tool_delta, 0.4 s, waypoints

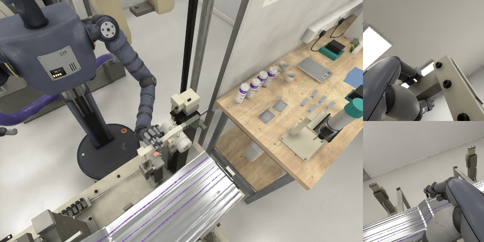R -389 458 183, 79 62 5, 9 -4 -99, 96, tips 15 -12 123, 21 106 124, 4 106 125, -13 107 122, -28 104 102. L -36 687 311, 62 -22 -76, 13 98 -17, 7, tips 17 -35 123, 25 -60 126, 5 -53 125, -11 -43 56, -23 -42 51. Camera 1271, 6 84 53, 100 -7 0

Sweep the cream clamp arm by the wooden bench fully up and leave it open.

R500494495500500500500 L502502454497501500521t499515500i499490499m499484500r500502504l501502503
